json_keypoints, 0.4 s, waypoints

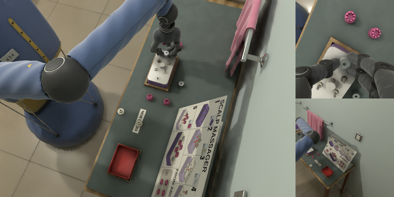R 659 329 85, 0 1 -100, 80 60 0, 11, tips 0 -21 176, 15 13 178, -15 12 178. Camera 942 -239 1114, -23 30 -93, 87 48 -5
{"arm": {"points": [659.4, 328.4, 205.2, 646.5, 319.8, 85.1, 671.5, 338.4, 85.2], "thumb": [0.0, -21.2, 176.3], "index": [15.2, 12.9, 178.1], "middle": [-15.2, 12.2, 178.0]}}

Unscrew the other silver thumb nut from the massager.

{"arm": {"points": [659.2, 328.8, 205.4, 655.5, 319.5, 85.4, 661.4, 338.7, 85.4], "thumb": [0.0, -15.3, 174.1], "index": [15.2, 6.9, 176.1], "middle": [-15.2, 6.4, 175.9]}}
